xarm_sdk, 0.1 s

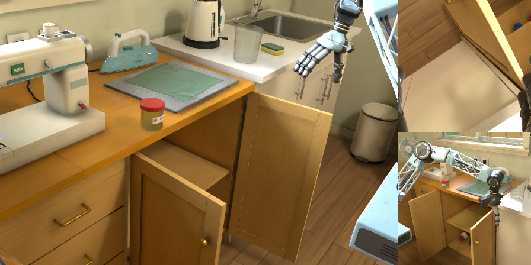R 576 -494 950, 15 19 -97, 53 81 24, 152, tips 0 -92 176, 30 91 178, 0 90 178, -30 91 178. Camera 44 1098 1499, 49 -73 -47, -80 -59 8
arm.set_servo_cartesian([576.1, -494.1, 949.9, 166.0, 0.9, 146.5])
arm.set_gripper_position(850)
arm.move_thumb(0.0, -92.4, 175.7)
arm.move_index(30.3, 90.6, 178.0)
arm.move_middle(0.0, 90.2, 178.4)
arm.move_ring(-30.3, 90.7, 178.1)

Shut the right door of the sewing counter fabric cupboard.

arm.set_servo_cartesian([543.6, -525.6, 919.8, 167.5, 0.5, 148.0])
arm.move_thumb(0.0, -93.1, 175.5)
arm.move_index(30.3, 90.7, 178.0)
arm.move_middle(0.0, 90.3, 178.3)
arm.move_ring(-30.3, 90.8, 178.0)
